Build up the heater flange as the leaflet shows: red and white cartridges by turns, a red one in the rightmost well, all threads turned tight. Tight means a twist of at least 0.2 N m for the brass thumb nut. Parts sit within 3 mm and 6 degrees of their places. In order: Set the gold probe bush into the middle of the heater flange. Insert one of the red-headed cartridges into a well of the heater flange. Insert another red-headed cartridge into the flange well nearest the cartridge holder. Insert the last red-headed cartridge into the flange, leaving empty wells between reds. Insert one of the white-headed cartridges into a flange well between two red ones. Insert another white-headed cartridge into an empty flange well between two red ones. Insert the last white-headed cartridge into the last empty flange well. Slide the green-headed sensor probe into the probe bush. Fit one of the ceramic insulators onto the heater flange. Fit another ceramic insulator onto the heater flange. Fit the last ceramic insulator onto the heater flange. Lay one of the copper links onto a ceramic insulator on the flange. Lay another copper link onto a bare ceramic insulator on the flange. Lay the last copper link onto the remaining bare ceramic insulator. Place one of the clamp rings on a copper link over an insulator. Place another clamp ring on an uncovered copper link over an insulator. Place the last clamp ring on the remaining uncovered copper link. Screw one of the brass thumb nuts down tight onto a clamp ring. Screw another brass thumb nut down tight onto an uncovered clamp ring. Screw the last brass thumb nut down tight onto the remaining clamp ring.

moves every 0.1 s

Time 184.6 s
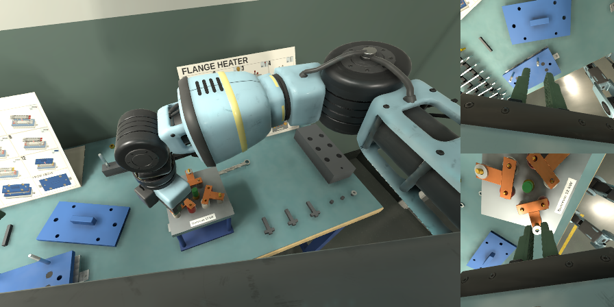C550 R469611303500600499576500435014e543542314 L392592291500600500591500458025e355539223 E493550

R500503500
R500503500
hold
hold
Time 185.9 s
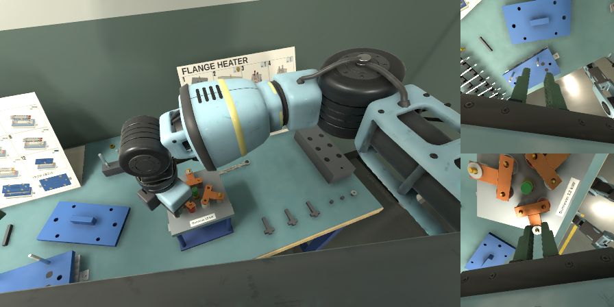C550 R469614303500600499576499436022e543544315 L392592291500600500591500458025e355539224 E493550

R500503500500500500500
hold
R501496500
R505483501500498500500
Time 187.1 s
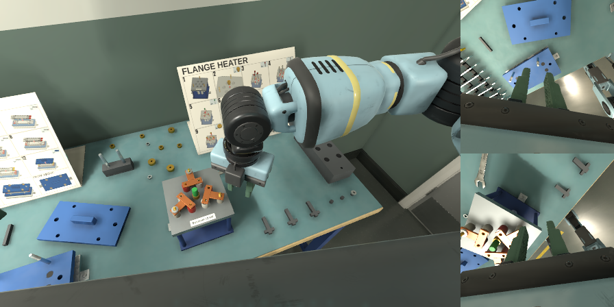C550 R509609313500600499592500461032e581539315 L392592291500600500591500458025e355539224 E493550

R557511513500486499500e553501484
R558511513500485500500e552500479
R558510514500485500500
R558510514500485499500
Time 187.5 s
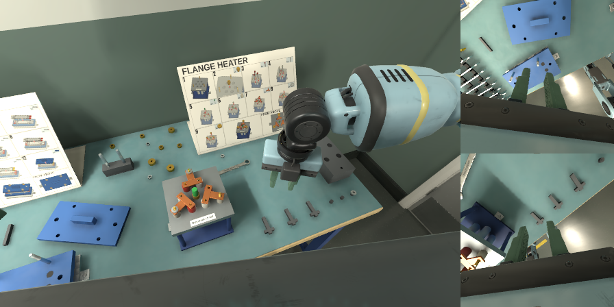C550 R534613319499600500598501483032e605540306 L392592291500600500591500458025e355539224 E493550

R557511514500485499500
R557511514500485499500
R558511513500485499500e535501469
R559510514500485500500e531500468
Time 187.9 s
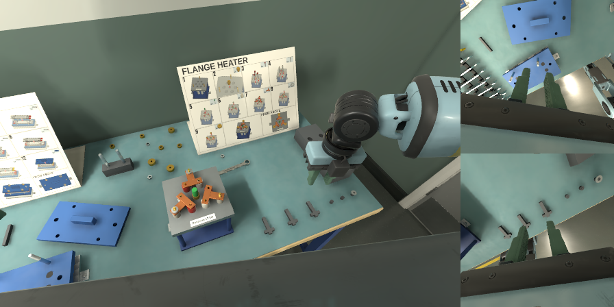C550 R560618325500600500600500505032e623542292 L392592291500600500591500458025e355539223 E493550

R557510514500486500500
R557510514500487499500
R556514513500488499500
R552520512500489500500
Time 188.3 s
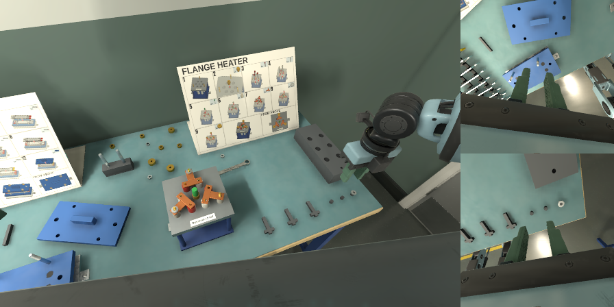C550 R584624331500600500597500524032e633544279 L392592291500600500591500458025e355539224 E493550

R547527511500490500500
R533532508500492499500
R517532504500495499500e497506504
R506520502501497500500e497502505
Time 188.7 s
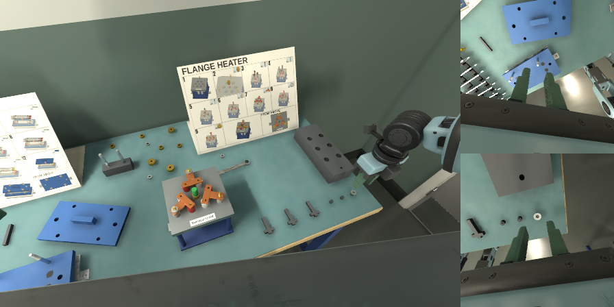C550 R597637334500600499594500534032e634548277 L392592291500600500591500458025e355539224 E493550

R501505501501499500500
hold
hold
R499516500
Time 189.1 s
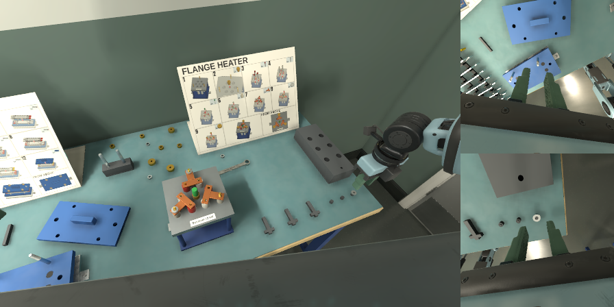C550 R597638334500600500594500534032e634547277 L392592291500600500591500458025e355539224 E493550

R498531500
R499530500
R500521500
R500511500
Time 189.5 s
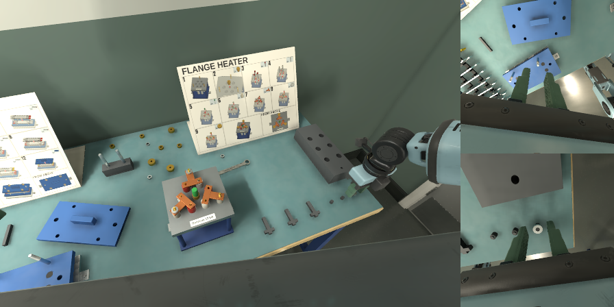C550 R596649334500600500594500534032e632552281 L392592291500600500591500458025e355539224 E493550

hold
R500500500
hold
R500500500500500500468
hold
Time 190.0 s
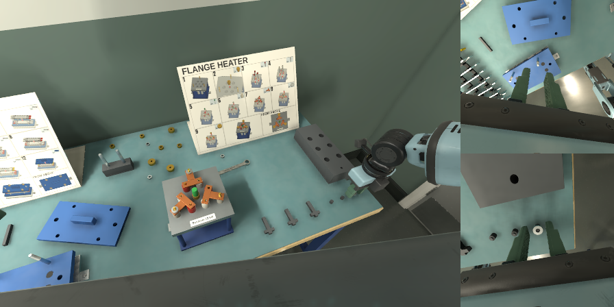C550 R596650334500600500594500534028e632552281 L392592291500600500591500458025e355539224 E493550

hold
hold
R500497500
R500482500
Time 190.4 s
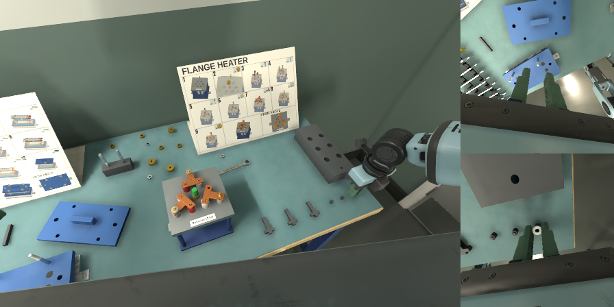C550 R596648334500600500594500534015e632552281 L392592291500600500591500458025e355539224 E493550

R499465500500499500500
R492451498499496500500
R482446496499492500500e505482494
R465454493499488500500e498484504
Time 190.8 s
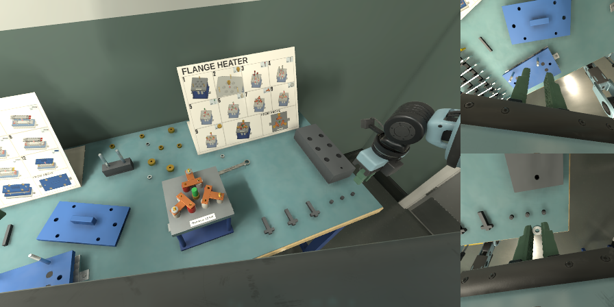C550 R592630333500600500592500540015e635546277 L392592291500600500591500458025e355539224 E493550

R451467490499485500500e491490514
R442479489500483500500e484493524
R439488487500482500500e478495530
R438491487499481500500e472496534
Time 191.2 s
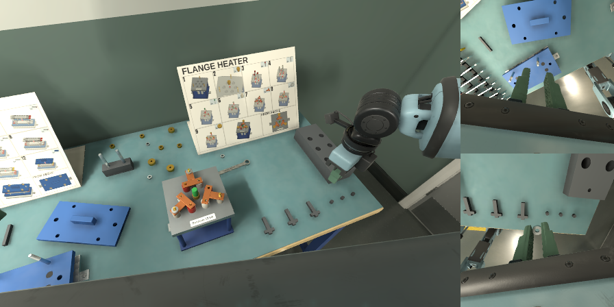C550 R569619328500600500579500561015e628542286 L392592291500600500591500458025e355539224 E493550

R436490487499480501500e467495535
R437492486499479501500e462496535
R438491487500479501500e458496534
R438491487500480501500e455496532
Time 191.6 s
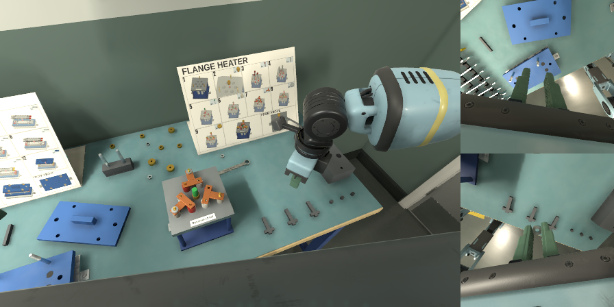C550 R541615323500600499556501583015e612540301 L392592291500600500591500458025e355539224 E493550

R438491487500481501500e450496530
R438490487500482500500e446496526
R438491487500484500500e444497522
R440492487500486501500e444497517
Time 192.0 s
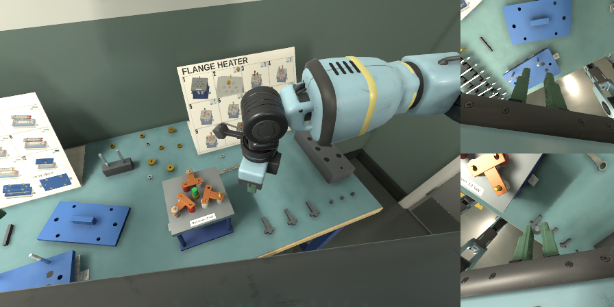C550 R511610316500600499529501596015e588538313 L392592291500600500591500458025e355539224 E493550

R445495488499488501500e448500512
R458497492500492501500
R473501494500495501500
R488503497
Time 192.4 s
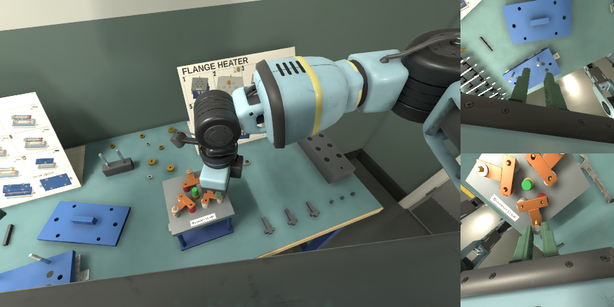C550 R495610312500600498518502598015e570539317 L392592291500600500591500458025e355539224 E493550

hold
hold
hold
R500501500
R500502501501500499500
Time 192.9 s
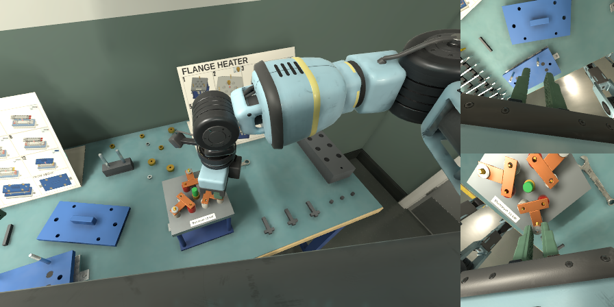C550 R494610312499600499518502598015e569539317 L392592291500600500591500458025e355539224 E493550

R500503501
R500503500
R500503500
R500503500
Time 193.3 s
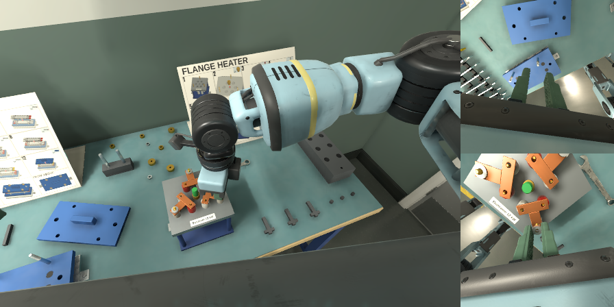C550 R494611313500600499518501598015e569540317 L392592291500600500591500458025e355539224 E493550

R500503500
R500503500
hold
hold
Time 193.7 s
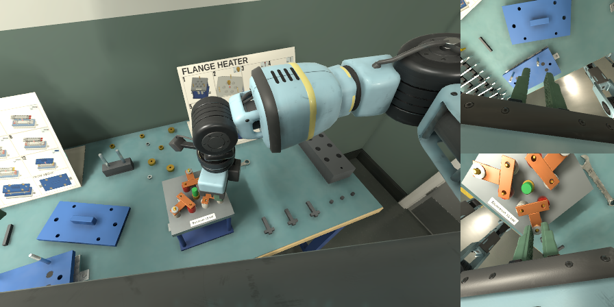C550 R494612313500600499518501598015e568540317 L392592291500600500591500458025e355539224 E493550

hold
R500502500
R500505500
R500507500
R500506500
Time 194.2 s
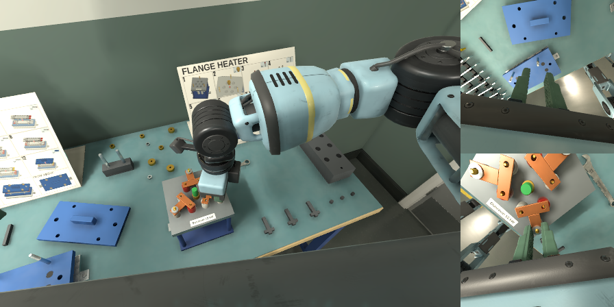C550 R494614313500600499518501598015e568541317 L392592291500600500591500458025e355539224 E493550

hold
hold
hold
R500502500500500500510 L500500500500500500519
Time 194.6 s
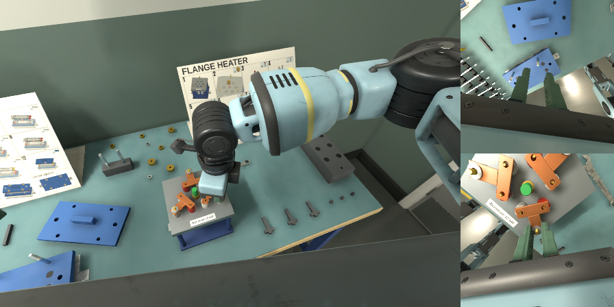C550 R494615313500600500518500598015e568542317 L392592291500600500591500458025e355539224 E493550

R500502500500500500508
hold
hold
R504491500 L504504508500497500500
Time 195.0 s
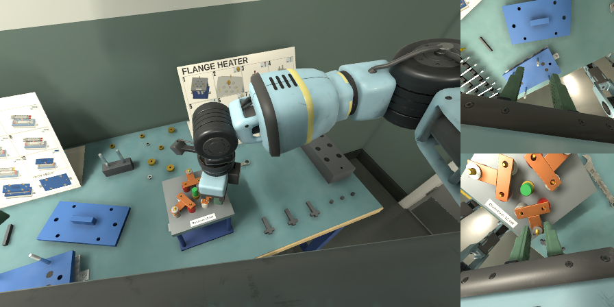C550 R494615313500600499518501598023e568542317 L392592291500600500591500458044e355539224 E493550

R509477501 L511512522500492500500
R522469504e524479496 L518519534500486500500
R538471506e539480492 L523524542500479500500
R549476507e550485488 L525525545500474500500
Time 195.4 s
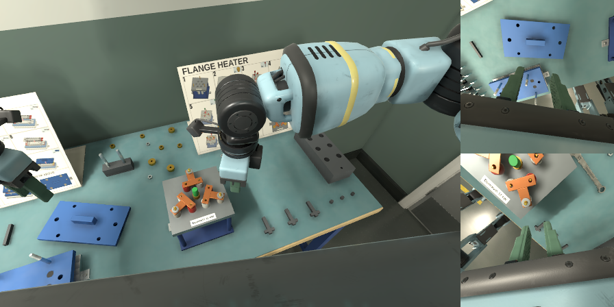C550 R507603315500600500518500598023e579535315 L401601307500600500598500483044e358535240 E493550

R554482507e554491484 L525526546500471500500
R556487508e554495480 L525526546501469500500e525499552
R556489508e552497475 L524525546501467500500e528502549
R556491507e550499471 L524526546501466500500e531507547
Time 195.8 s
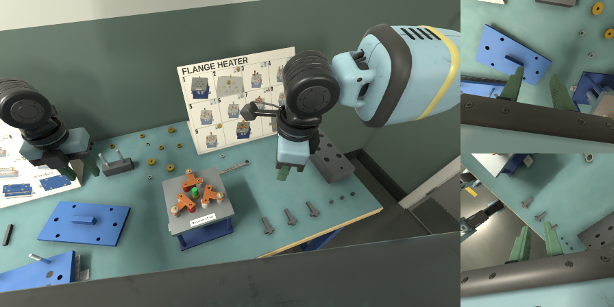C550 R528597317499600500518500598023e603532306 L410611325500600500597500524044e369535264 E493550

R556493507e546501469 L525526546501466500500
R557493508e544503466 L525527546501466500500
R557493508e541504463 L524527546501467500500
R556493508e537505462 L524528545501470500500
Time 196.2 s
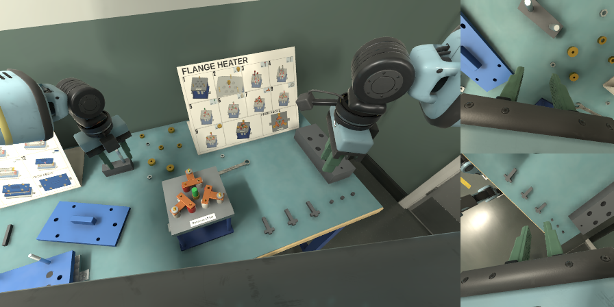C550 R556593321499600500517500598023e623533291 L422624347500600500569500572044e385541282 E493550

R555494507e531506463 L524529545501473500500
R541496505 L521529540501477500500
R519497503 L516527532501483500500
L509522520501490500500
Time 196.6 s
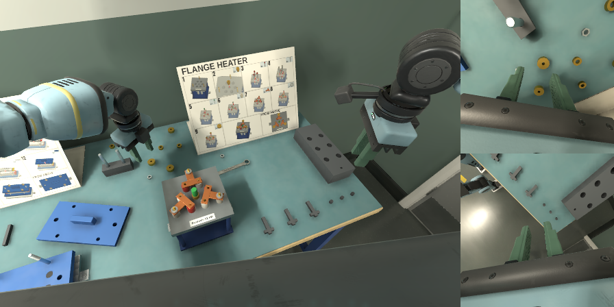C550 R570592323499600500517500598023e632535279 L430635362500600500546500589044e405553294 E493550

R498500500500500499500 L503511509501496500500
hold
hold
hold
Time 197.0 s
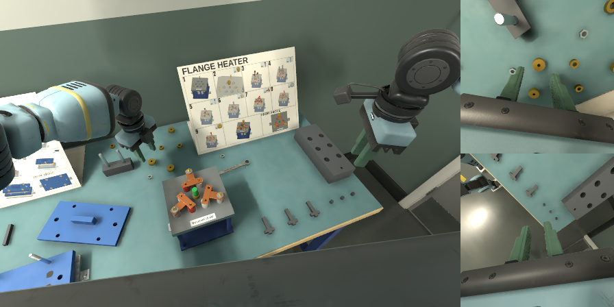C550 R570592323500600500518500598023e633535280 L431638364500600501543499590044e409556295 E493550

L499515502
L499530503499500501500
L500532501
L501521501
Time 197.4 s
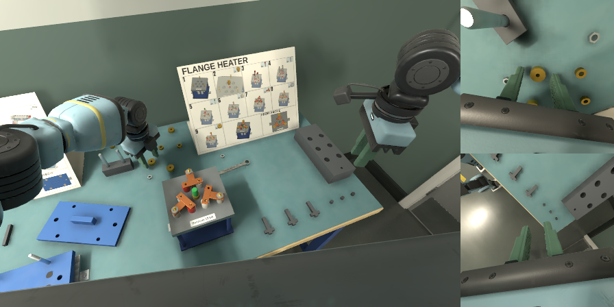C550 R570592323500600500517500598023e632535279 L431649365499600499543501590044e415563295 E493550

L500510501
hold
L500500500
hold
L500500500500499500460
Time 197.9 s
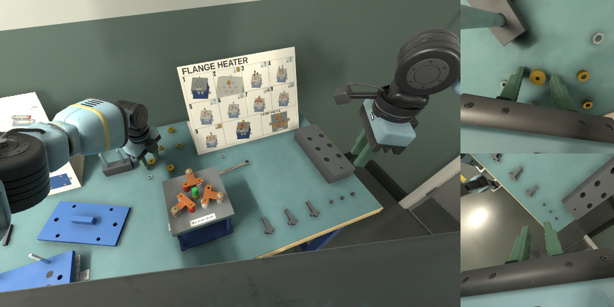C550 R570592323500600500518500598023e633535280 L431650365499600500543501590044e417565296 E493550

L500500500500499500460
L500500500500500500463
hold
L500497500
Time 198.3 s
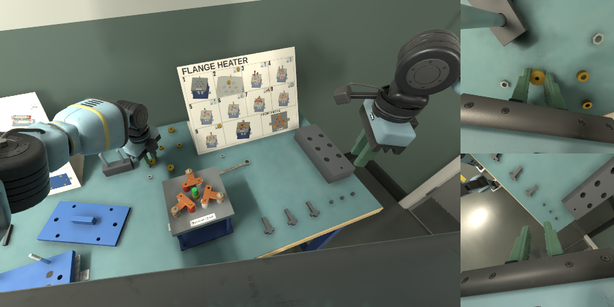C550 R570592323500600500518500598023e633535280 L431650365499600500542501591023e417565296 E493550

L500483500
L500466500e482472500
L503451494
L508447486
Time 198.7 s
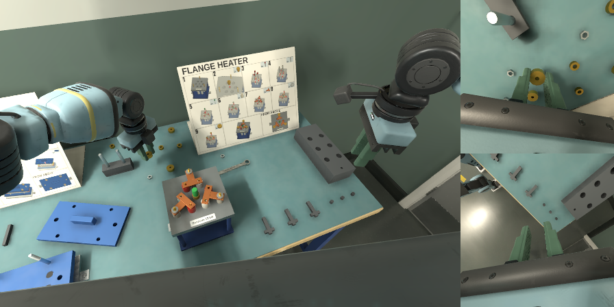C550 R570592323500600500518500598023e633535279 L432637364499600500542500591023e410555295 E493550

L515452475500500499500
L521463466e474467489
L526473457e479471489
L530479451e483476490
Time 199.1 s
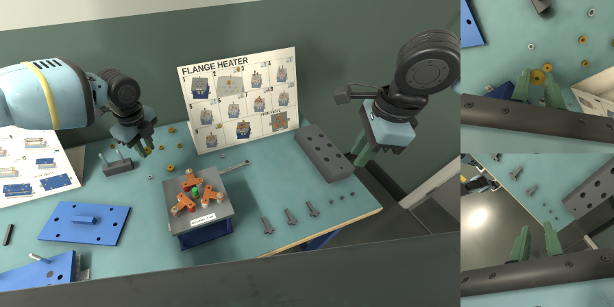C550 R570592323500600500518500598023e633535280 L440620350499600501542499591023e398540291 E493550

L531485448e487482492
L532485447e492484493
L532484448e497485496
L532484448e501485498
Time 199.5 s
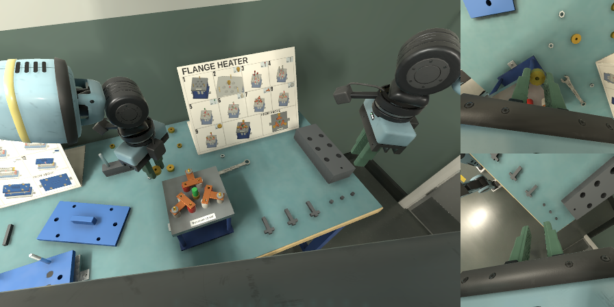C550 R570592323500600500518500598023e633535280 L452614330499600501542499591023e393531287 E493550

L531488449e505488501
L530487453e509488503
L523493462e510493504
L516499475e508497504
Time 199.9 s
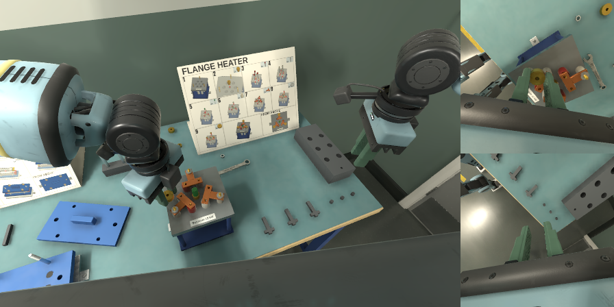C550 R570592323500600500518500598023e632535280 L465608309499600501542499591023e396527288 E493550

L508500488
L503501495499500500500
hold
hold
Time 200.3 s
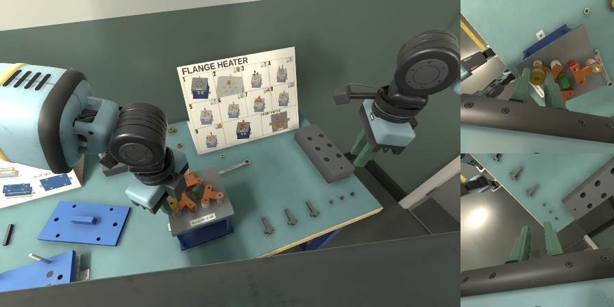C550 R570592323500600500518500598023e633535280 L468608304499600500542500591023e398526289 E493550

L501502501
L501503501
L501504501
L500504501
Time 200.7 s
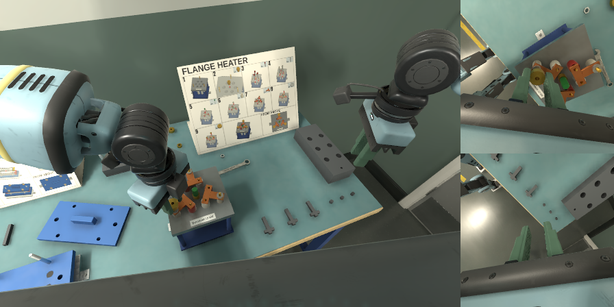C550 R569592323500600500518500598023e632535280 L468609304499600500542500591023e398527289 E493550

L500504500
L500504500
L500504500
L500503500
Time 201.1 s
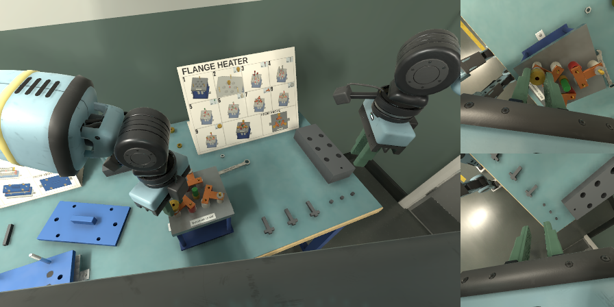C550 R570592323500600500518500598023e632535280 L468611304499600500542500591023e398528290 E493550

L500502500
hold
hold
L500501501500523500500
L500501501500547500500e500501501
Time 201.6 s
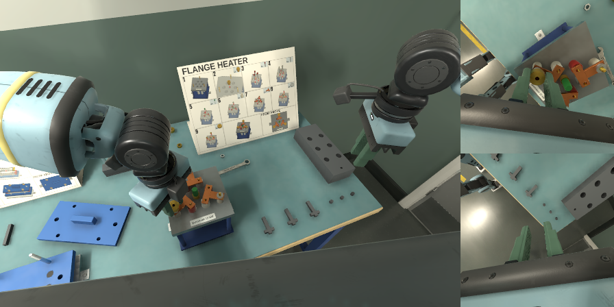C550 R570592323500600500518500598023e632535280 L468611304499600500554500584023e398529290 E493550

L500501501500556500500
L500501500500557500500e500500500
L500501500500557500500
L500501500500557500500
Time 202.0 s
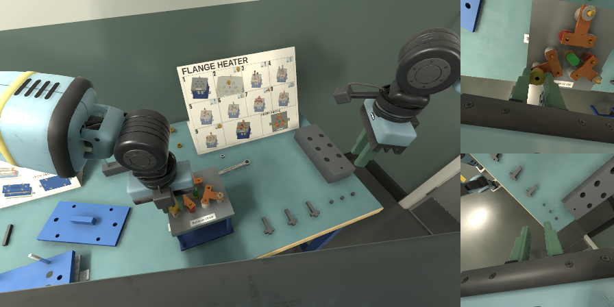C550 R570592323500600500518500598023e633535280 L468611304499600501599501515023e398529290 E493550

L500501500500556500500e500501500
L500501500500557500500
L500501500500557500500e500500500
L500501500500557500500
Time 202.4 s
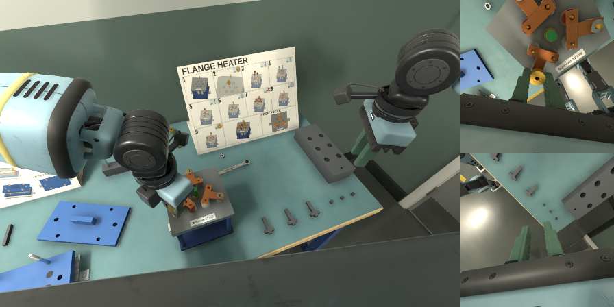C550 R570592323500600500518500598023e633535280 L468611304500600501576501435023e398529290 E493550

L500501500500556500500
L500501500500556500500e501500500
L500501500500556500500
L500501500500557500500
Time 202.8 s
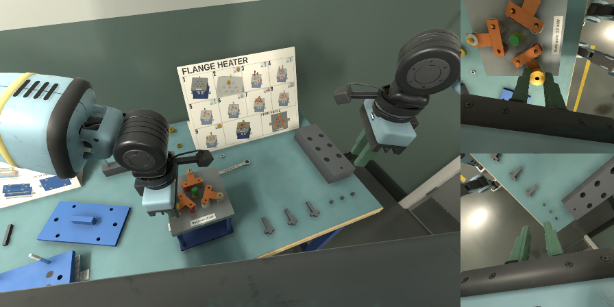C550 R570592323500600500518500598023e633535280 L468611304500600501501501400023e398529290 E493550

L500501500500556500500e501500500
L500501501500556500500
L500501501500556500500
L500501501500556500500e501500501
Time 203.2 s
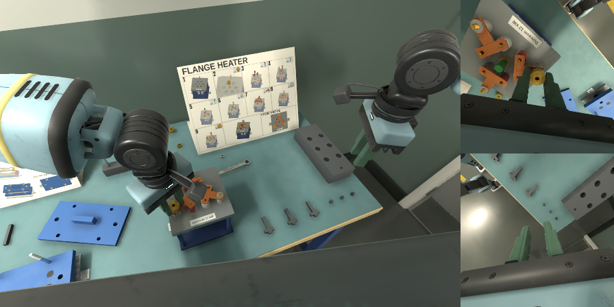C550 R569592323500600500518500598023e632535280 L468611304500600500425500434023e397530290 E493550

L500501501500556500500
L500501501500557500500
L500501501500557500500e501500500
L500501501500556500500
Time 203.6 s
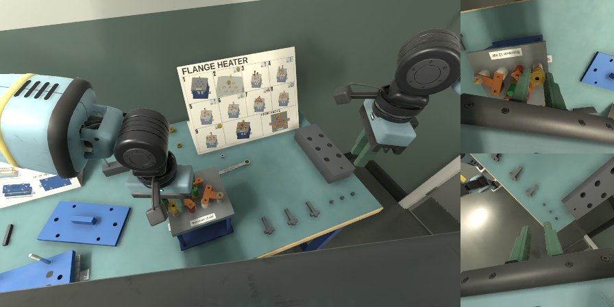C550 R570592323500600500518500598023e633535280 L468611304500600500401500513023e398530290 E493550

L500501501500556500500
L500501501500556500500e501500501
L500501501500557500500
L500501501500553500500
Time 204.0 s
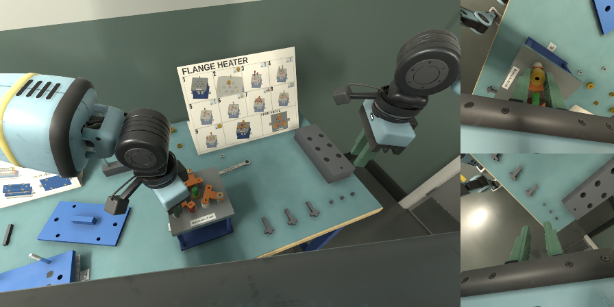C550 R570592323500600500517500598023e633535280 L468611304499600500436500577023e398530290 E493550

L500501501500532500500
L500501501500511500500
hold
hold
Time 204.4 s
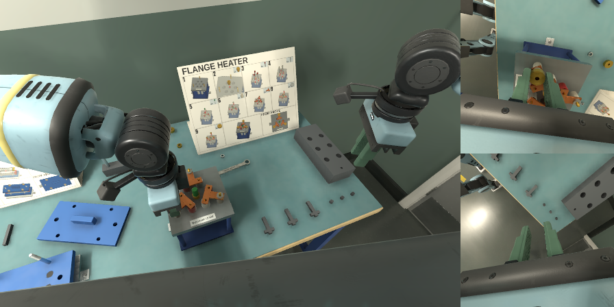C550 R570592323500600500518500598023e633535280 L468611304499600500471500596023e398531290 E493550

L500501501500500500510
L500501501500500500509
hold
hold
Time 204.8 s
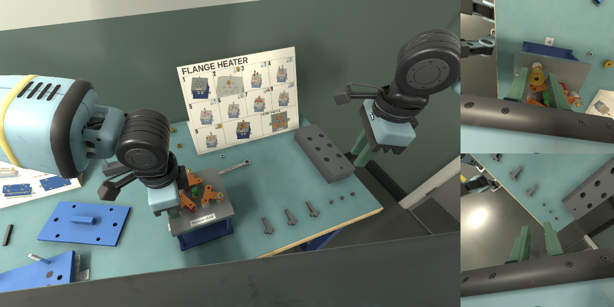C550 R570592323500600500518500598023e633535280 L468612304499600500471500596032e398531290 E493550

L500500500500496500500e501496500
L500500500500476500500e501496500
L500500500500455500500
L500500500500446500500
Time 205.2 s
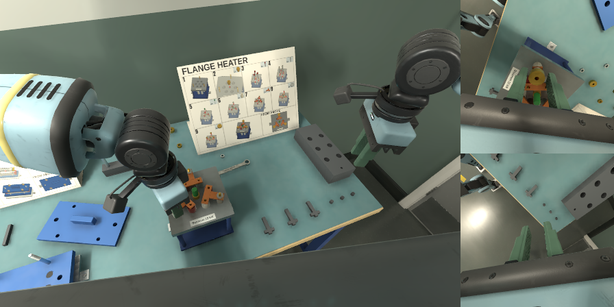C550 R570592323500600500518500598023e632535280 L468612304500600499440500580032e398530290 E493550

L500500500500445500500e500499500
L500500500500445500500
L500500499500444501500
L500500499500444501500e501498500
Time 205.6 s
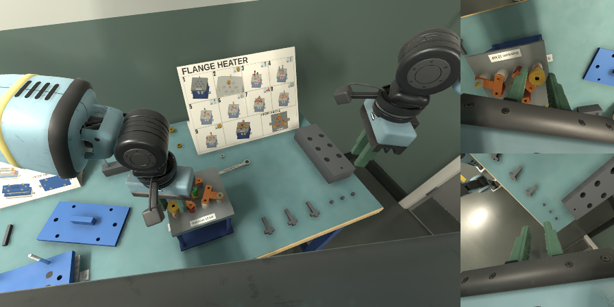C550 R570592323500600500518500598023e633535279 L468611304500600500400500498032e398530290 E493550

L500500500500444500500
L500500500500444500500
L500501500500444500500e501499500
L500500500500445500500
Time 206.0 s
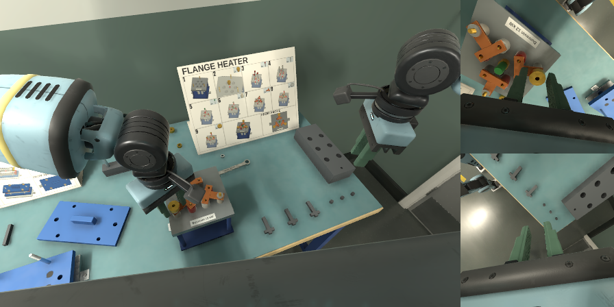C550 R570592323500600500518500598023e633535280 L468612304500600500435500424032e398530290 E493550

L500500500500444500500
L500501500500444500500e501499501
L500500500500445500500
L500499500500444500500
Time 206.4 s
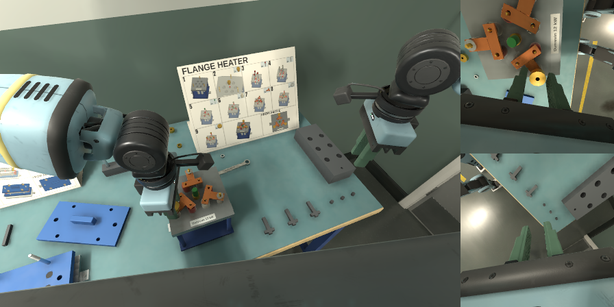C550 R570592323500600500518500598023e633535279 L468612304500600501514501401032e398529289 E493550

L500499500500444500500e502498500
R500500500 L500500500500444500500
L501500500500445500500
L500501500499445500500e501500501
